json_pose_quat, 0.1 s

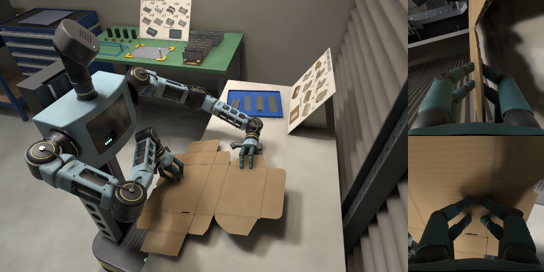R 303 68 812, 42 5 -91, -90 -10 -42, 16, tips 19 -16 131, 19 16 131, -19 16 131, -19 -16 131. L 578 166 871, 14 -98 -10, 22 14 -97, 0, tips 19 4 131, 19 -8 131, -19 -7 130, -19 5 130. Base. Camera 742 -529 1687, -33 66 -67, 92 40 -6
{"right": {"position": [0.303, 0.068, 0.812], "rotation": [0.161, -0.728, 0.650, -0.146], "gripper": 0.016, "thumb": [0.019, -0.016, 0.131], "index": [0.019, 0.016, 0.131], "middle": [-0.019, 0.016, 0.131], "ring": [-0.019, -0.016, 0.131]}, "left": {"position": [0.578, 0.166, 0.871], "rotation": [0.128, 0.035, 0.742, -0.657], "gripper": 0.000, "thumb": [0.019, 0.004, 0.131], "index": [0.019, -0.008, 0.131], "middle": [-0.019, -0.007, 0.130], "ring": [-0.019, 0.005, 0.130]}, "base": [0.000, 0.000, 0.000]}

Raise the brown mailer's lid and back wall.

{"right": {"position": [0.319, 0.069, 0.833], "rotation": [0.169, -0.730, 0.645, -0.150], "gripper": 0.017, "thumb": [0.019, -0.017, 0.131], "index": [0.019, 0.017, 0.132], "ring": [-0.019, -0.017, 0.131]}, "left": {"position": [0.578, 0.167, 0.871], "rotation": [0.127, 0.035, 0.743, -0.656], "thumb": [0.019, -0.027, 0.107], "index": [0.019, 0.034, 0.093], "middle": [-0.019, 0.034, 0.094], "ring": [-0.019, -0.033, 0.095]}}
